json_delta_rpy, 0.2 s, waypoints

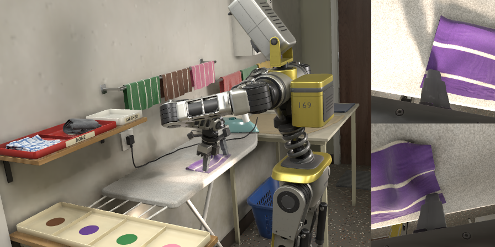R 400 -171 896, -20 0 -98, 0 -100 0, 0. L 385 41 896, 24 0 -97, 1 -100 0, 0. Base. Camera -519 1482 1513, 55 -80 -24, -84 -54 -10

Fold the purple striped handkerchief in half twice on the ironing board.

{"right": {"position": {"x": 26.6, "y": 7.3, "z": 30.1}, "rotation": {"roll": -0.2, "pitch": 0.0, "yaw": 0.1}, "grip": 0.18}, "left": {"position": {"x": -4.9, "y": -12.1, "z": 23.4}, "rotation": {"roll": 0.1, "pitch": 0.3, "yaw": -0.8}, "grip": 0.16}, "base": {"forward": -0.6, "left": 0.0, "turn_left": 0.0}}
